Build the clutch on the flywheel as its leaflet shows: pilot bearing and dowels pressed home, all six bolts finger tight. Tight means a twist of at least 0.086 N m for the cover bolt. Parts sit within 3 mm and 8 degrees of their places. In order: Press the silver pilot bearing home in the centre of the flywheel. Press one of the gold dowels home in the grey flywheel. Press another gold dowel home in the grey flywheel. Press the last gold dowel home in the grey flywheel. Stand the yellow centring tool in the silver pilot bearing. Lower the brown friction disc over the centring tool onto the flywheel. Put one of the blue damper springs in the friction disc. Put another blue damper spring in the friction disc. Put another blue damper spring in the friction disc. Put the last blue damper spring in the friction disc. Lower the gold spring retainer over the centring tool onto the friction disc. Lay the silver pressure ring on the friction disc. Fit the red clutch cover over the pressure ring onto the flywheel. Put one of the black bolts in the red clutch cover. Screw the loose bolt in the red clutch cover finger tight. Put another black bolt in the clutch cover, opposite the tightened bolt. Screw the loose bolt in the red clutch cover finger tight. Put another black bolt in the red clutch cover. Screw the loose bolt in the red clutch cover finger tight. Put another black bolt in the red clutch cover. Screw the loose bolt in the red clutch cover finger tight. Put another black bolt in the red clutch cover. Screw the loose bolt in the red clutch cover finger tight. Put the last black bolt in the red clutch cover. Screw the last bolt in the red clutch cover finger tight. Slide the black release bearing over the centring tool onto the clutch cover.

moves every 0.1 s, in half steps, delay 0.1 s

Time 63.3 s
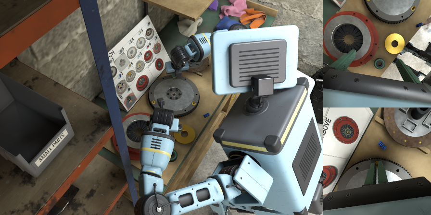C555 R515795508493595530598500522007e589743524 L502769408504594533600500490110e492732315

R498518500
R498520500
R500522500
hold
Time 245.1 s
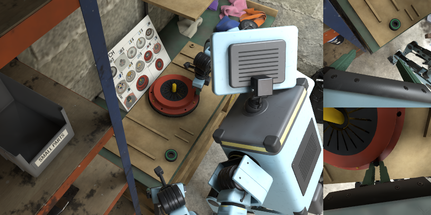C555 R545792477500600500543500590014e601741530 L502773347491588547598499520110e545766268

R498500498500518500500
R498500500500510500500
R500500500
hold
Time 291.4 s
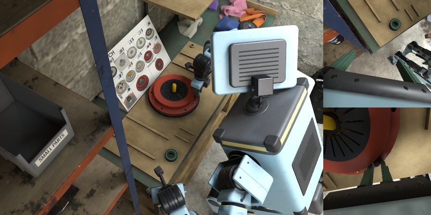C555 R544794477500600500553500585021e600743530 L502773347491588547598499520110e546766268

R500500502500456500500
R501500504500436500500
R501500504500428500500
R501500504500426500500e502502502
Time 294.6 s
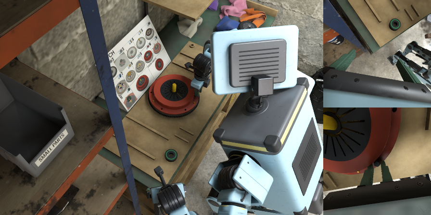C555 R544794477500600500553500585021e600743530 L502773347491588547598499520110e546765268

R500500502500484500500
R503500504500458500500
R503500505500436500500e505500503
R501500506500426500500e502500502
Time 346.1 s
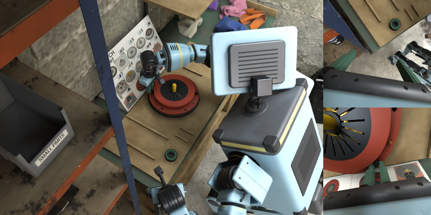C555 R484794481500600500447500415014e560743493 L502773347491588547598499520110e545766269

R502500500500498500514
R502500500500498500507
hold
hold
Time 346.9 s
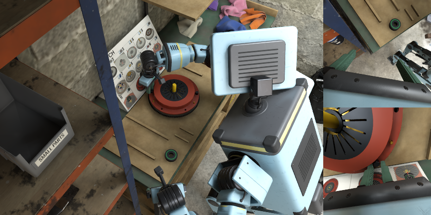C555 R484794481500600500454500411021e560743493 L502773347491588547598499520110e545766269

R499500496500426500500
R499500496500426500500
R499500496500426500500
R499500496500430500500
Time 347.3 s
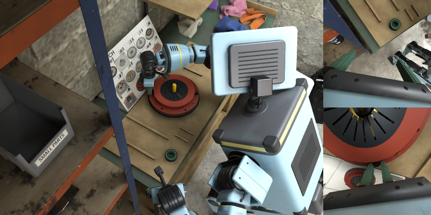C555 R483794480501600500506500400021e559744492 L502773347491588547598499520110e545766269

R502498498498438500500
R502498498498464500500
R500500500500488500500
hold
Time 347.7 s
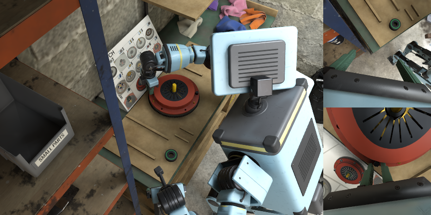C555 R483794480500600500547499411021e559744492 L502773347491588547598499520110e545766269

hold
R500500500500500500479
hold
hold
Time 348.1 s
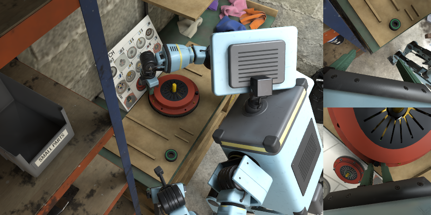C555 R483794480501600500547500412015e559744492 L502773347491588547598499520110e545766269

hold
R500500500500506500500
R498500502500530500500
R498500502500556500500
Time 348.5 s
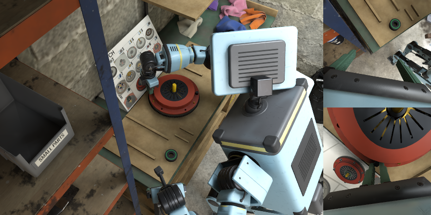C555 R483794480501600500546500411014e559744492 L502773347491588547598499520110e545766269

R499500504500570500500e502490500
R499500504500574500500
R499500504500574500500
R501500504500572500500
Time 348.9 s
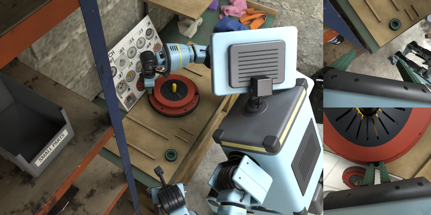C555 R483794480501600500500500400014e559743491 L502773347491588547598499520110e545767269

R500500502500568500500
R502500502500560500500
R500500500500538500500
R500500500500514500514
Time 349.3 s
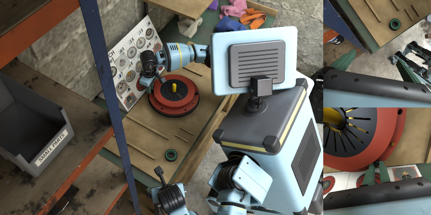C555 R484794481500600499452500412014e560742492 L502773347491588547598499520110e545767269

R500500498500502500507
hold
R500500500
R500500502500494500500
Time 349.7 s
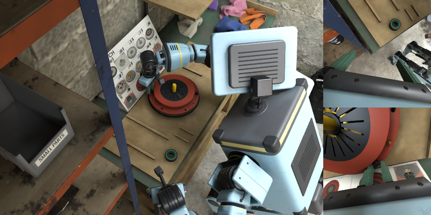C555 R483794481500600499447500415021e560742492 L502773347491588547598499520110e545767269

R500500500500470500500
R500500498500444500500
R499500496500430500500
R499502496500426500500
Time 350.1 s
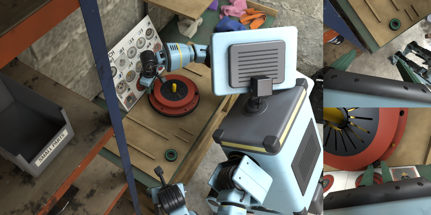C555 R483794481500600500466500406021e560742492 L502773347491588547598499520110e545767269

R501502496500426500500
R501500496500426500500
R502500498500430500500
R502500498500440500500
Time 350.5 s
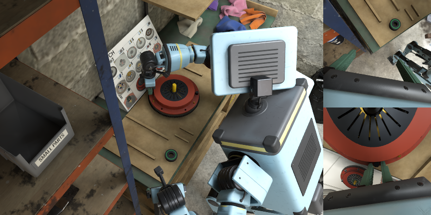C555 R483794480500600500520500402021e560743492 L502773347491588547598499520110e545767269

R500500498500464500500
hold
R500500500500498500500
hold
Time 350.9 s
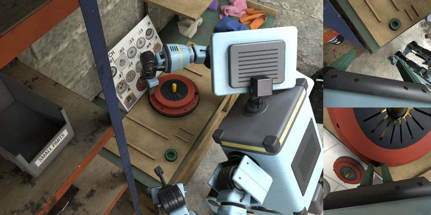C555 R483794480500600500547500412021e559744492 L502773347491588547598499520110e545767269

R500500500500500500479
hold
hold
hold
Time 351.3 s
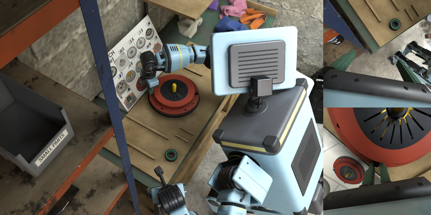C555 R483794480501600500547500412014e559744492 L502773347491588547598499520110e545767269

R500500500500516500500
R498500502500544500500
R498500502500564500500
R499500504500572500500
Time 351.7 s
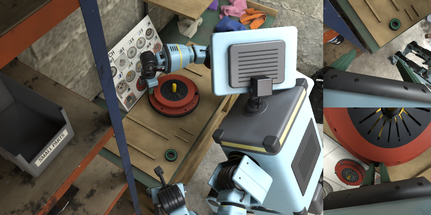C555 R483794480501600500534500406014e559743492 L502773347491588547598499520110e545767269

R499500504500574500500
R499500504500576500500
R501500504500574500500
R501500504500566500500
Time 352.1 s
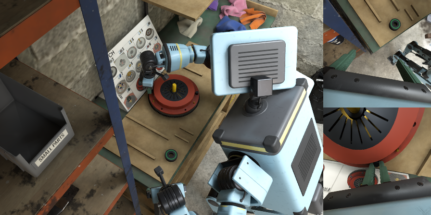C555 R483794481500600500480500402014e560743492 L502773347491588547598499520110e545767269

R501500504500550500500
R500500502
R500500500500506500515
R500500500500500500507
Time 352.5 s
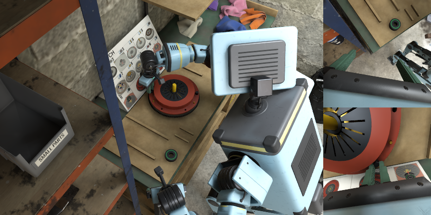C555 R484794481500600499447500415014e560743492 L502773347491588547598499520110e545767269

hold
hold
hold
hold
R500502500500484500500
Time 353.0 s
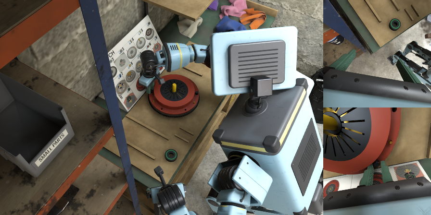C555 R484794481500600499447500415021e560743492 L502773347491588547598499520110e545767269

R498500498500456500500
R497500496500436500500
R499500494500428500500
R501500496500426500500
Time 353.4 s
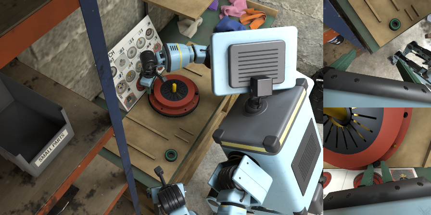C555 R483794481500600500473500404021e559743492 L502773347491588547598499520110e545767269

R501498496500426500500
R502498498500428500500
R502500498500432500500
R502500498500450500500
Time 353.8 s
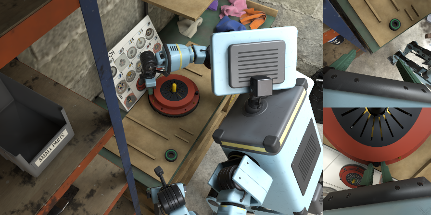C555 R483794480501600500526500403021e559744492 L502773347491588547598499520110e545767269

R500500498500476500500
hold
R500500500
hold
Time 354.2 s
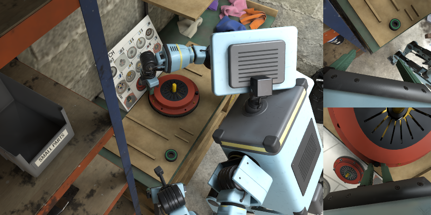C555 R483794480501600500548500412021e559744492 L502773347491588547598499520110e545767269

R500500500500502500479
R500500500
hold
hold
R500500500500514500500
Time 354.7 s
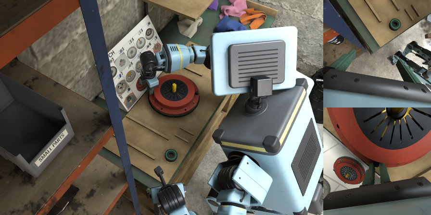C555 R483794480501600500547500412014e559744492 L502773347491588547598499520110e545767269

R498500502500542500500
R498500502500564500500e502490498
R499500504500572500500
R499500504500576500500
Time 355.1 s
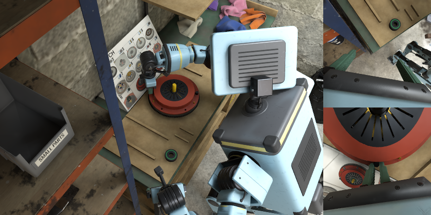C555 R483794480501600500515500401014e559743492 L502773347491588547598499520110e545766269

R501500504500576500500
R501500504500572500500
R501500504500566500500
R501500504500550500500
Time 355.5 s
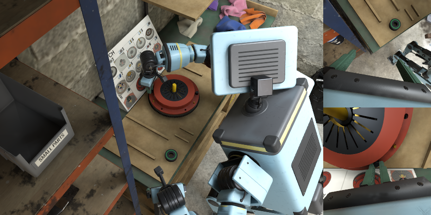C555 R484794481500600500462500408014e560742492 L502773347491588547598499520110e545766268

R500500502500524500500
hold
hold
R498500500500500500514
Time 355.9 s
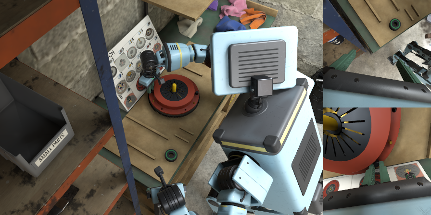C555 R484794481500600499447500415014e560742492 L502773347491588547598499520110e545766268

R498500500500500500507
R500500500
hold
R500500500500494500500
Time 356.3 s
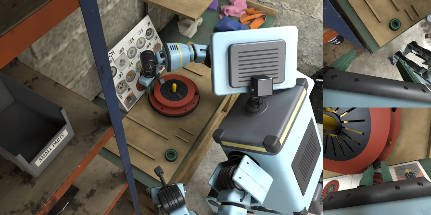C555 R484794481500600499447500415021e560742492 L502773347491588547598499520110e545766268

R500500498500470500500
R499500496500444500500
R499500496500430500500
R499500496500428500500
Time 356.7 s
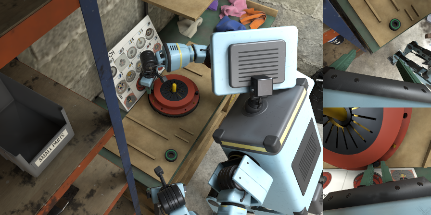C555 R483794481500600500472500404021e560743492 L502773347491588547598499520110e545766268

R499500496500426500500
R499498496500426500500
R501500496500430500500
R502500498500440500500
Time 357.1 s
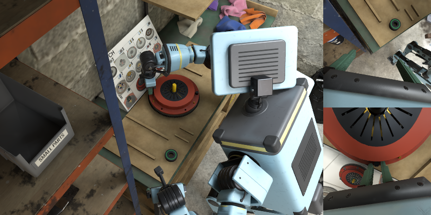C555 R483794480501600500527500404021e559743492 L502773347491588547598499520110e545766268

R500500500500464500500
R500500500
hold
hold
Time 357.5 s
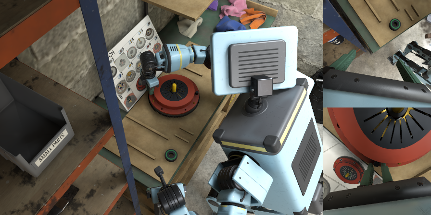C555 R483794480501600500547500412021e559743492 L502773347491588547598499520110e545766268

hold
R500500500500500500479
hold
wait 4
R500500500500516500500
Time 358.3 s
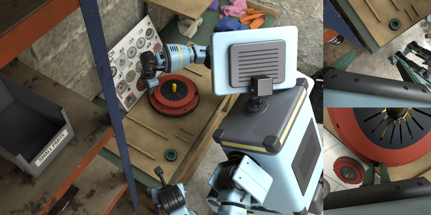C555 R483794480501600500547500412014e559743492 L502773347491588547598499520110e545766268

R498500502500544500500
R499500504500564500500
R499500504500572500500
R499500504500574500500
